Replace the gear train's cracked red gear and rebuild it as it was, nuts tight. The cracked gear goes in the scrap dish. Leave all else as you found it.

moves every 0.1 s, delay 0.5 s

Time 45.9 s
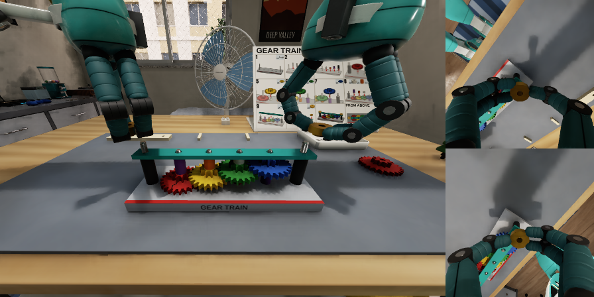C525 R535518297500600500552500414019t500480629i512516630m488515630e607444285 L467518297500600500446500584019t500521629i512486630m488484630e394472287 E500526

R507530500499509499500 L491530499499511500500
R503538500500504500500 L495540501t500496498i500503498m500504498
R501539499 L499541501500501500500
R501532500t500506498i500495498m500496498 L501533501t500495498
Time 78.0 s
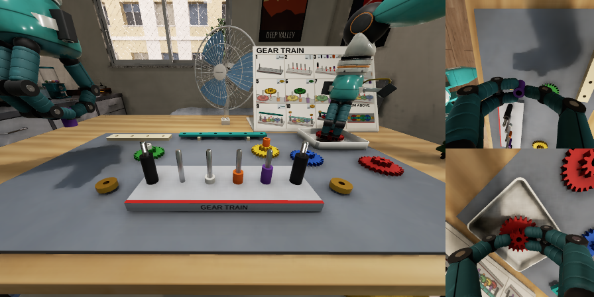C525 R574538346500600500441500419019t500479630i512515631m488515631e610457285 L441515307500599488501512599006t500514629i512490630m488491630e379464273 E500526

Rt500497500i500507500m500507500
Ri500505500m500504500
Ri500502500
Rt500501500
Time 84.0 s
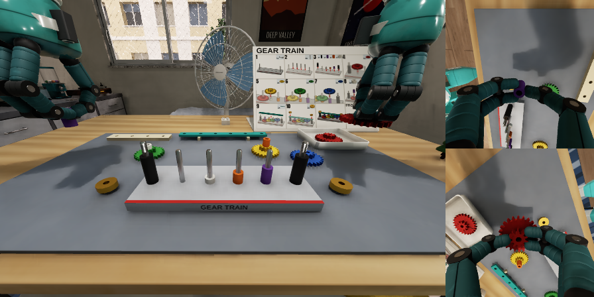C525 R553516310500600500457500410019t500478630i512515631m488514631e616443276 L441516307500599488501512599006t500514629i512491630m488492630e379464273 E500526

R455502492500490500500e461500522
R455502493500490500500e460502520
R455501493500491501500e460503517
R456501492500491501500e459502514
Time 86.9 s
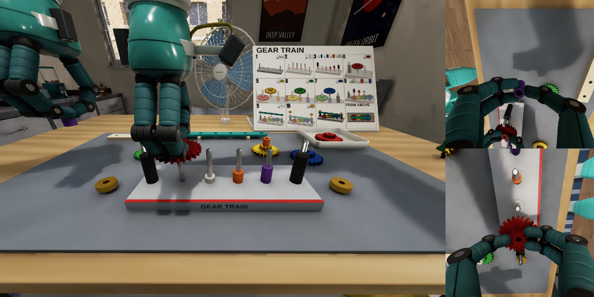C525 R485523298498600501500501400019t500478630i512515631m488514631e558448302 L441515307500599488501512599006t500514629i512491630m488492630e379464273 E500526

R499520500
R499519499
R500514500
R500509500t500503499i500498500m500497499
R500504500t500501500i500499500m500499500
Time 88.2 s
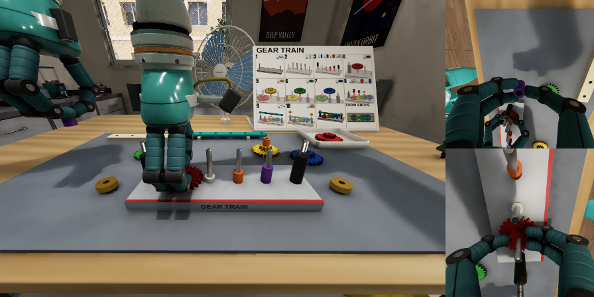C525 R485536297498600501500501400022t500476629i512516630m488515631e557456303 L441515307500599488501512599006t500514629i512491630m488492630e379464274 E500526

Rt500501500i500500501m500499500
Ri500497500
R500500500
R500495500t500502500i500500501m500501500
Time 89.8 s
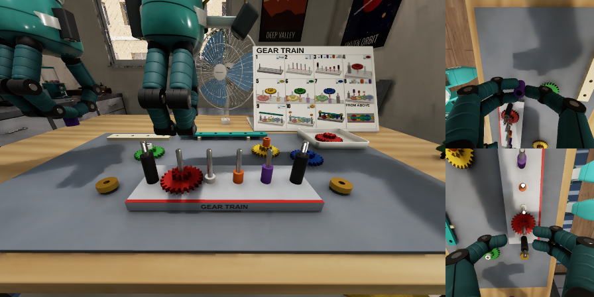C525 R491516302499600500500500400038t500472629i512527630m488527630e565444301 L444515307500599488501512599006t500514629i512491630m488492630e380464275 E500526

R539515529 L553500488501500500500
R534515526e521507494 L545505489
R528512522 L535510491
R519508516 L523510494
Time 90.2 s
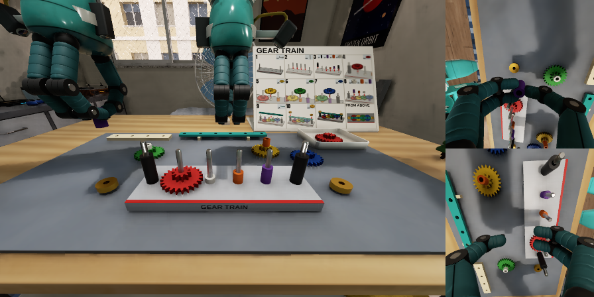C525 R510519317499600500500500400040t500471629i512528630m488528630e580447299 L464514302498599490501510599006t500514629i512491630m488492630e392467286 E500526

R511506510 L513507497
R505503504 L506504499
hold
L500501500
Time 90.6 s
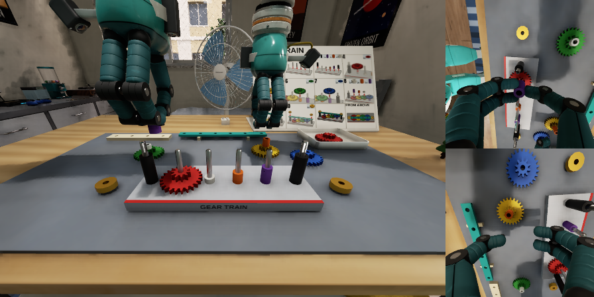C525 R522524327499600500500500400040t500471629i512528630m488528630e589451297 L481517298498599490500510600006t500514629i512491630m488492630e409470296 E500526

hold
hold
R500503500 L500503500
R500507500 L500506500
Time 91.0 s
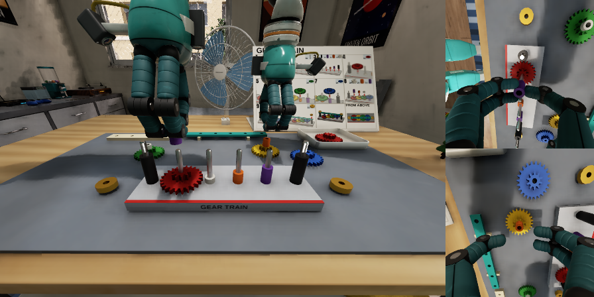C525 R526526330500600500500500400040t500471629i512528630m488528630e591452296 L485519298498600490500510600006t500514629i512491630m488492630e412472297 E500526

R500515500500499500500 L500508500
R500520501 L500507500
R501524500 L500507500
R501522500 L500505500
R501517500 L500503500
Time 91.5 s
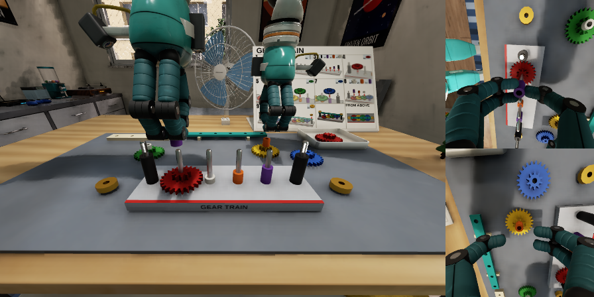C525 R526527329500600500500500400040t500471629i512528630m488528630e591453296 L485520298499600490500510600006t500514629i512491630m488492630e412473297 E500526

R500510501t500505500i500496500m500496500
R500505500t500506500i500495500m500495500
hold
R501501500t500503500i500495500m500495500
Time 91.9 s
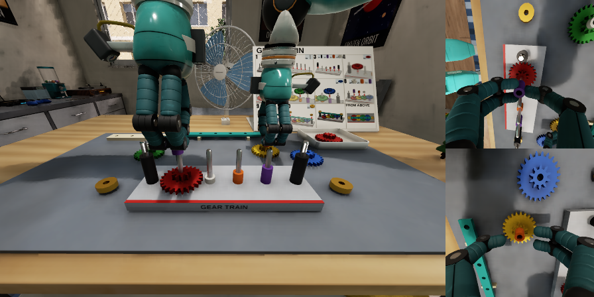C525 R526537330500600500500500400040t500471629i512528630m488528630e590458297 L485523298498600490500510600006t500514629i512491630m488492630e412474297 E500526

R501501500i500495500m500495500e500498500
R500502499t500502500e498497501
R500502500t500503500i500495500m500495500 Le501496501
Rt500503500i500495500m500495500
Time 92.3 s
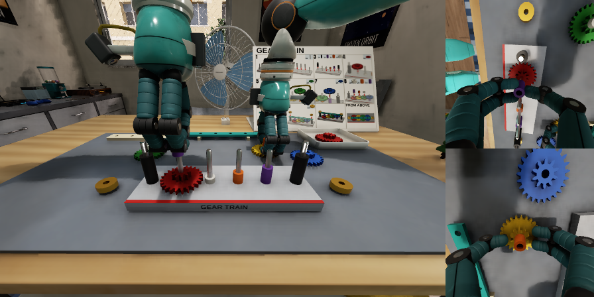C525 R526539330500600500500500400031t500476629i512524630m488524630e590459297 L485523298499600490500510600006t500514629i512491630m488492630e412474297 E500526

Rt500503500
Rt500498500i500495500m500501500
Rt500500499i500499500m500499500
Rt500502499i500499499m500498499
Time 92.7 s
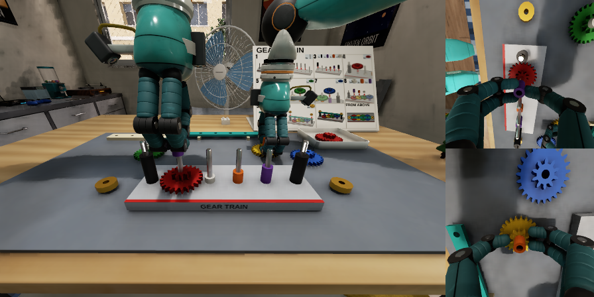C525 R526539330500600500500500400024t500478629i512519630m488519630e590458298 L485523298498599490501510600006t500514629i512491630m488492630e412473297 E500526

Rt500504499m500497499
Rt500503499 L500501500
Ri500498500 L500504500
L501508499
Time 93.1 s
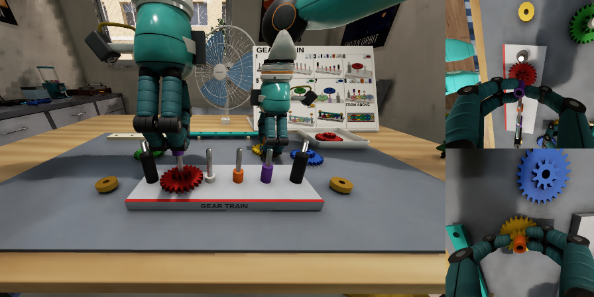C525 R526539330500600500500500400021t500478630i512515631m488518631e590458298 L485523298498600490501510600006t500514629i512491630m488492630e412473297 E500526

L502512500
L502515501
Ri500498499 L500513501
Rt500503499 L499509500t500498500
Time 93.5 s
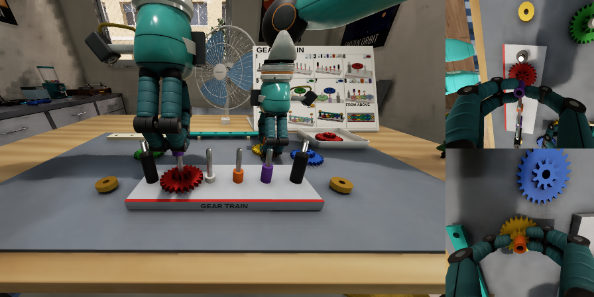C525 R526539330500600500500500400020t500479629i512516630m488517630e590458297 L485524298499600490500510600006t500514629i512491630m488492630e412473297 E500526

Rm500497499 L499505500t500499500i500501500m500501500
Lt500501500i500499500m500499500
Lt500502500i500498500m500498500
L500500500500500501500t500504500i500496500m500496500
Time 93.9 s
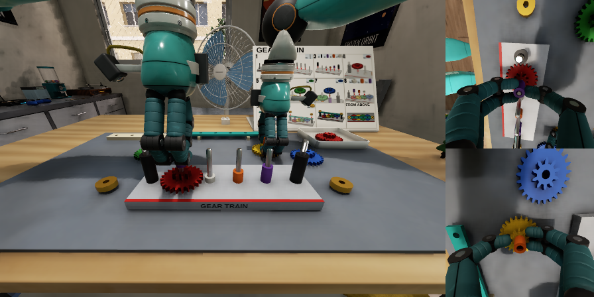C525 R526539330500600500500500400020t500479629i512516631m488517630e590458297 L485529298498599490500510599006t500514629i512491630m488492630e412477297 E500526

Lt500505500i500495500m500495500
Lt500507500i500490500m500489500
Lt500504499i500492500
hold
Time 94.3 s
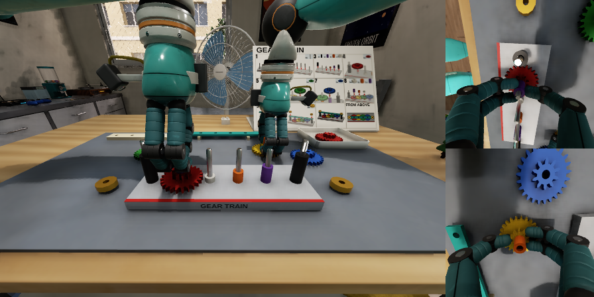C525 R526540330500600500500500400019t500479629i512516630m488516630e590458298 L485530298499600490500510600008t500515630i512490630m488491630e412477297 E500526

hold
hold
hold
Lt500500501
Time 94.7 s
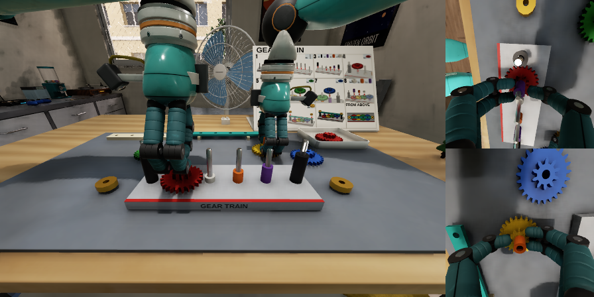C525 R526539330500600500500500400019t500479629i512516630m488516630e590458298 L485530298498599490500510600023t500522630i512482630m488482630e412477297 E500526

hold
R500499500 L500499500
R499496500 L500494500
R498490500 L500487501
R499480499 L500477501
R499470498 L498469502501500500500t500504500i500496500m500496500
R494463493 L492470509502500499500t500507500i500493500m500493501
R488461487 L485479517502500499500
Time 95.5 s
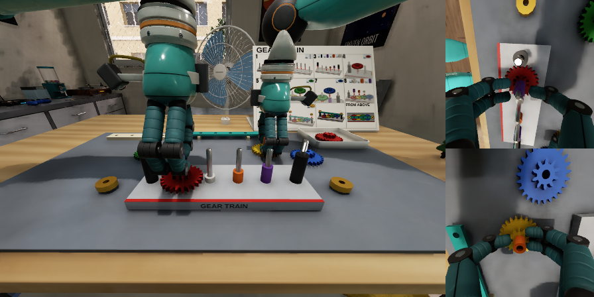C525 R526539330500600500500500400019t500479629i512516630m488516630e590458297 L485529298498599490500510600026t500522630i512479631m488479630e412477297 E500526

R479466479e490479500 L476492526503500499500m500496500
R473474472e485482502 L470502534505501499500
R469486467e481487504 L466510538505501500500
R468496464499501500500 L465516537504501500500
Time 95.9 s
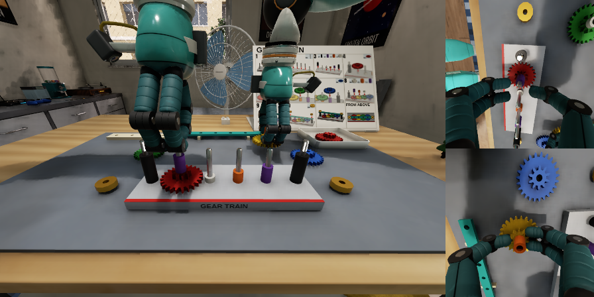C525 R525527328499600500500500400019t500479629i512516630m488516630e591452296 L484518300498600492501508600032t500525630i512476631m488476630e411470297 E500526

R468500464 L468518533
R468501465 L473517527
R472505469500500500500 L482512519501500500500
R479510475 L489508511
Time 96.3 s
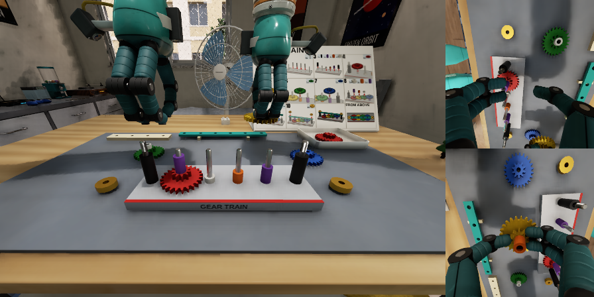C525 R516516319500600501500501400019t500479629i512516630m488516630e585445297 L474517311500600497501503600040t500529630i512472631m488473631e401469292 E500526

R487509484 L495503505
R492506493
R496504498 L500500500
hold
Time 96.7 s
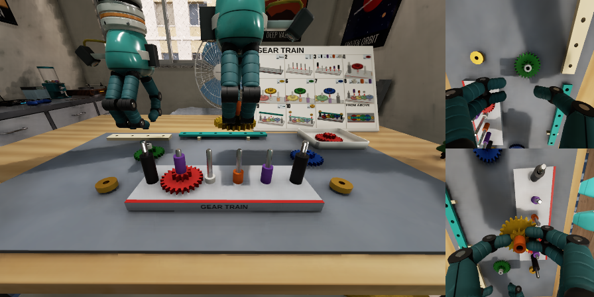C525 R501517302500600500499500400019t500479629i512516630m488516630e574444300 L460524325500600499502501600040t500529630i512472631m488472630e396471288 E500526

hold
hold
R499502500 L500504500
R497505500i500497498 L500508500500499500500
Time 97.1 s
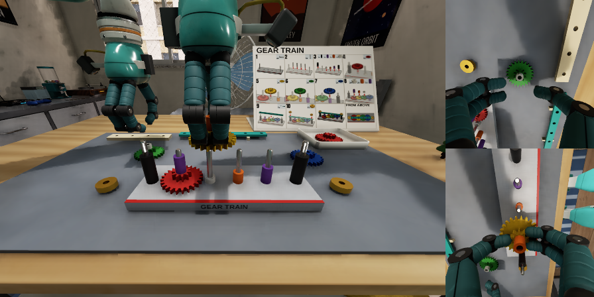C525 R497520298500600500500500400019t500479629i512516630m488516630e570446301 L459525326500600500502500600040t500529630i512472631m488472630e395471288 E500526

R498507500 L500515499
R499507500e496499500 L500521499500499500500
R500506500e498499500 L500524500
R499504500 L499522501
R500504500t500502500i500498500m500499500 L500515501
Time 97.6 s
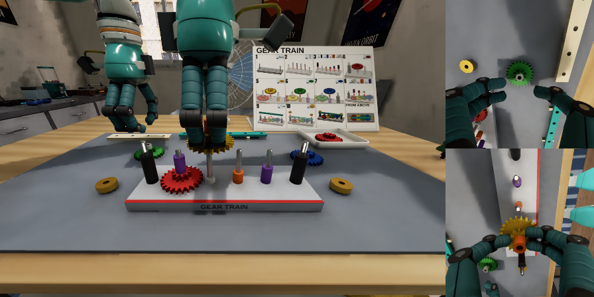C525 R496521298500600500500500400019t500479629i512516630m488516630e569447301 L459527326500600500501500600040t500529630i512472631m488472630e395472288 E500526

L500509500t500494500i500504500m500504500
R500500500 L500505500t500493500i500505500m500505500
Ri500498499 L500503500i500505500
Li500505500m500505500
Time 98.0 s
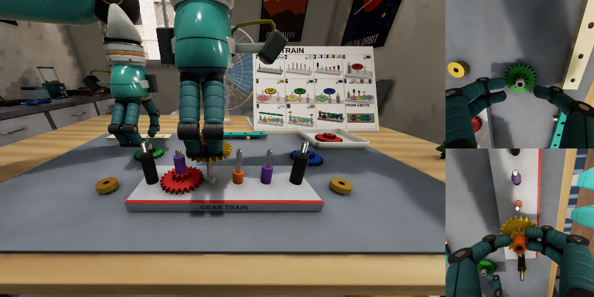C525 R496524298500600500499500400019t500479629i512515630m488516630e568447301 L458535326500600500500500600040t500529630i512472631m488472630e395477287 E500526

L501502500i500505500m500505500
Lt500499500i500505500m500505500
L500502500t500498500i500505500m500505500
Lt500497500i500505500m500505500
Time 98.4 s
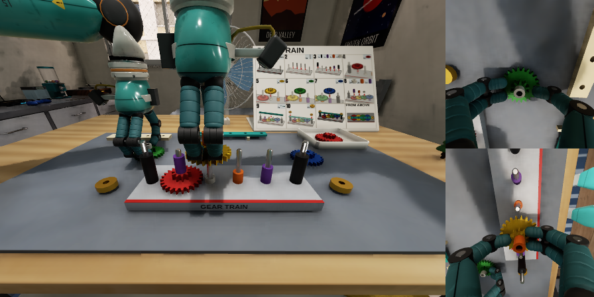C525 R496524298500600500500500400020t500479630i512516631m488516631e568448301 L459539326500600500501500600031t500524630i512476631m488476630e395478287 E500526

Lt500501500i500499500m500505500
Li500499500m500505500
Lt500499499i500501499m500500499
L500501501t500496499i500504499m500501499
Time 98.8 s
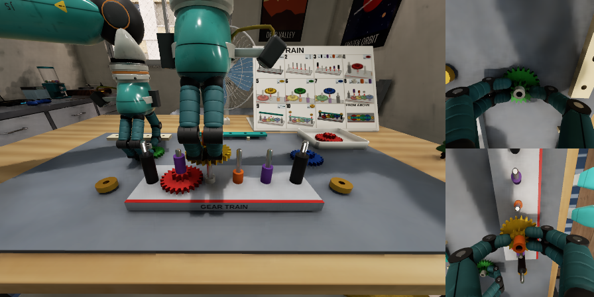C525 R496524298500600500500500400020t500479630i512515630m488516631e568448301 L459540326500600500501500600024t500522630i512481631m488481630e395479287 E500526

Lm500500499
Lt500498500i500503500
R500501500501501500500 Lt500498499m500502499
R501502500502501501500 Lm500503499
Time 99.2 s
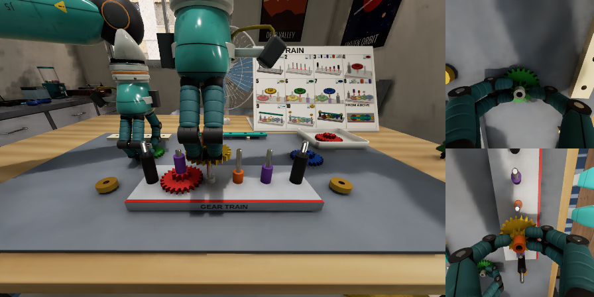C525 R496524298500600500500500400020t500479630i512515630m488516631e568448301 L459540326500600500501500600022t500522630i512482631m488485631e395479287 E500526

R501504500503500501500 Lt500497499i500503499
R501506500503500501500
R500511500
R500516501
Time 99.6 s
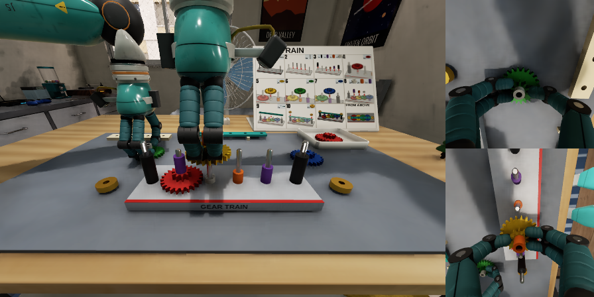C525 R496524298500600500499500400020t500479630i512515630m488516631e568448301 L459540327500600500501500600020t500520629i512483630m488484630e395479287 E500526

R499516501
R499512501
R500508500
R500506500t500502499i500499499
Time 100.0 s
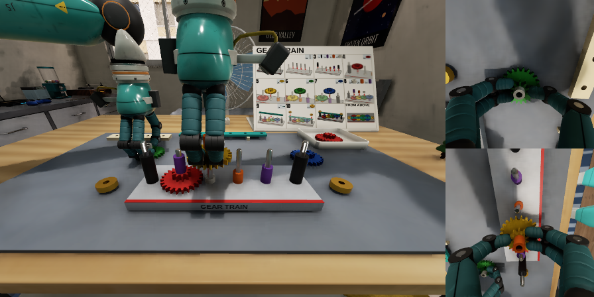C525 R496526298498600504499504400020t500479630i512515630m488516631e569449302 L459540327500600500501500600020t500520629i512483630m488484630e395479287 E500526

R500504500t500501500i500499500m500499500
Rt500499500i500501500m500501500
Rt500497500i500502500m500503500
Rt500496500i500504500m500504500
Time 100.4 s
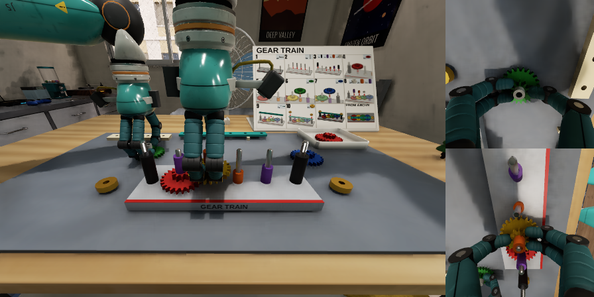C525 R496532298499600504499504400020t500479630i512515630m488516631e568452302 L459540327500600500501500600020t500520629i512483630m488484630e395479287 E500526

Rt500495500i500505500m500505500
Rt500492501i500510500m500509500
Ri500511501m500510501
Ri500510501m500509501
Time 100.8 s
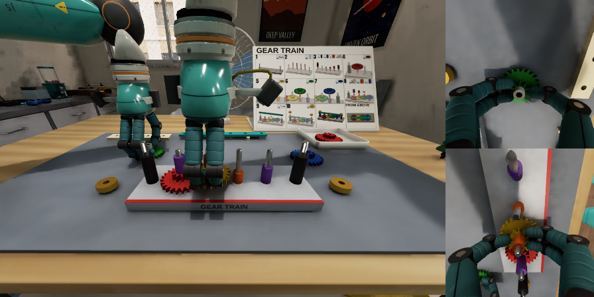C525 R496533298498600504499504400021t500478630i512516630m488517631e568453302 L459540327500600500501500600020t500520629i512484630m488484630e395479287 E500526

Rt500497500i500507501
Rt500499499i500501500m500501500
Rt500500499i500498500m500498500
R500500500t500504499
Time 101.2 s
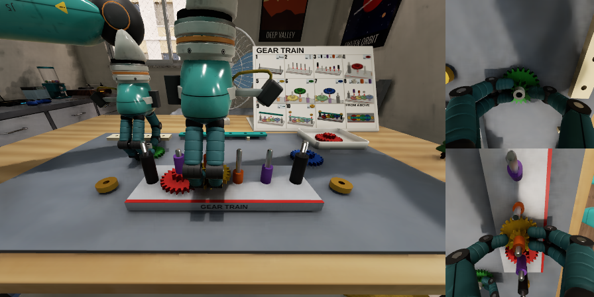C525 R496533298498600504499504400033t500472630i512522630m488523630e568453302 L459540327500600500501500600020t500520629i512484630m488484630e395479287 E500526

R500495500t500505500i500499500m500499500
R500489500t500506500m500499500 L500500500
R501477500 L500496500
R502468500 L500489499
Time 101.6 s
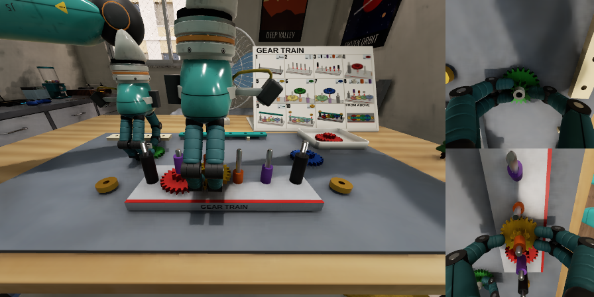C525 R496533298498600504499504400042t500469630i512529630m488528630e568453302 L459540327500600500501500600020t500520629i512484630m488484630e395479287 E500526

R505467502t500500499e508477494 L501478499
R511472505t500497500m500501500e514483494 L502470498
R522482511499500500500t500495500m500502500e524490493 L508464495
R534493516498500499500t500496501 L515463491
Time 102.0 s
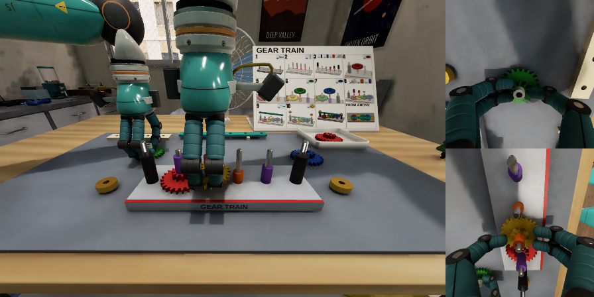C525 R496528298498600504499504400034t500475629i512527630m488526630e569450302 L459539326500600500501500600020t500520629i512484630m488484630e395478287 E500526

R543498520498499499500 L526467485
R547503520498499499500 L535477478
R548506522 L541487475
R548508524499500499500e538503483 L544494474
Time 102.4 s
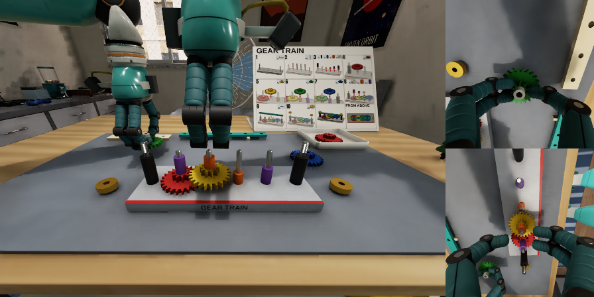C525 R499517299498600504499504400035t500474629i512527630m488526630e576443299 L459530326500600500501500600020t500520629i512484630m488484630e396473288 E500526

R548511524 L544499474
R546512523 L543500474e535499514
R539513520500499500500 L541501474
R531513516 L539502475
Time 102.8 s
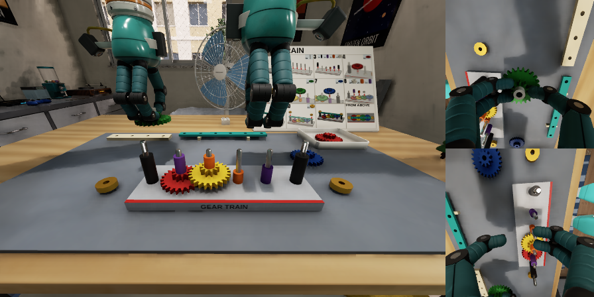C525 R518517308499600501500501400039t500471630i512527630m488528630e593445294 L472517318500600500501500600020t500520629i512484630m488484630e404469294 E500526

R521511511500500499500 L534507479
R513506507 L527509484
L517508490
L509506494
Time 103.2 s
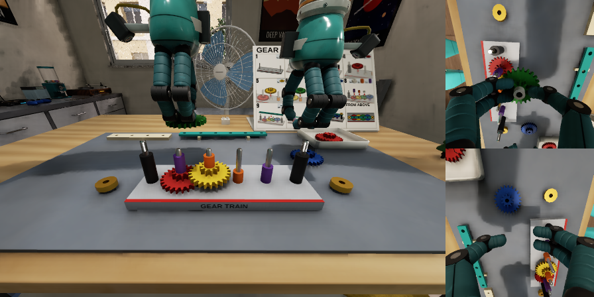C525 R540522319499600500500500400039t500471630i512527630m488528630e606448287 L493516306500600500501500600020t500520629i512484630m488484630e419469300 E500526

L504504497
R500500500 L502501499
L501500500
L501500500
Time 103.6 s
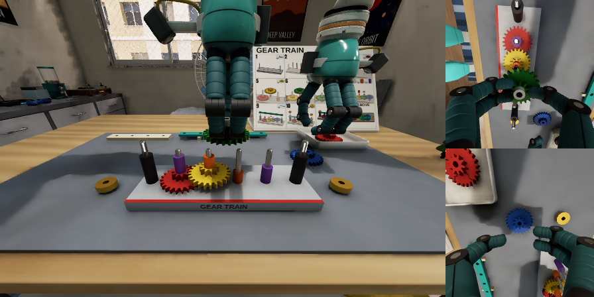C525 R546525322500600500500500400039t500471630i512527630m488528630e609449285 L504519299499600500501500600020t500520629i512484630m488484630e431471302 E500526

hold
hold
R500503500 L501502500500499500500
R500508499 L502503500
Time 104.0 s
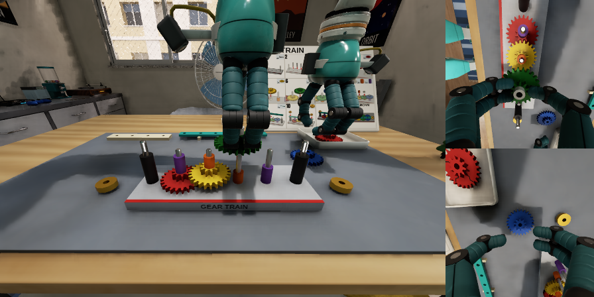C525 R546525322500600500500500400039t500471630i512527630m488528630e609449285 L506520298500600500500500600020t500520629i512484630m488484630e432472303 E500526

R500517499 L502505501
R500523499 L502506501
R499525499 L501506500
R499522499e498508503 L501504500
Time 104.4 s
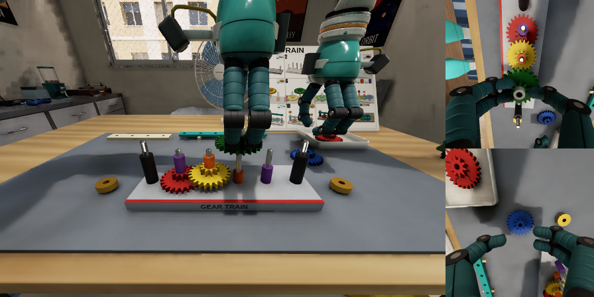C525 R546526322500600500500500400039t500471630i512527630m488528630e609450285 L506521298500600500500500600020t500520629i512484630m488484630e432472303 E500526

R500516499e498504502
R500509500t500506500i500496500m500496500 L500501500
R500504500m500495500
R500503500i500496501
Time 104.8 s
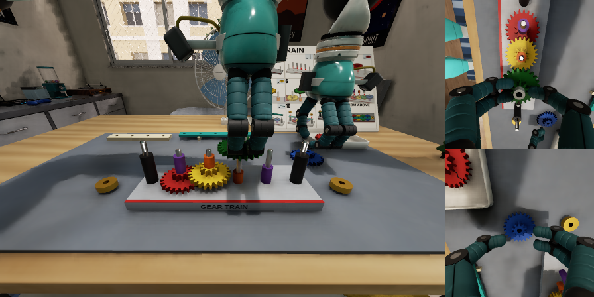C525 R546534322500600500500500400039t500471630i512527630m488528630e608454286 L507523298500600500500500600020t500520629i512484630m488484630e433473302 E500526

Rt500503500i500496501m500495501
R500501500i500495500m500495500
R501501499i500495500m500495500
R501502499t500497500i500495500m500495500
